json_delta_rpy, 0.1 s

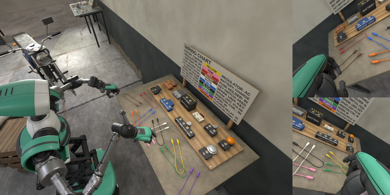R 533 -321 222, 2 8 -100, 97 -25 0, 72, tips 15 -12 123, 15 106 124, 6 43 74, -10 40 66, -22 39 59. L 496 158 158, 1 -4 -100, -99 -16 -1, 7, tips 17 -31 106, 18 -63 107, 6 -43 75, -10 -40 66, -21 -39 60. Base. Camera 406 -727 984, 26 65 -72, 89 -45 -8

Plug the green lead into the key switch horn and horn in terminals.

{"left": {"position": {"x": -3.3, "y": -21.6, "z": -8.0}, "rotation": {"roll": 0.2, "pitch": 0.2, "yaw": -0.8}}}
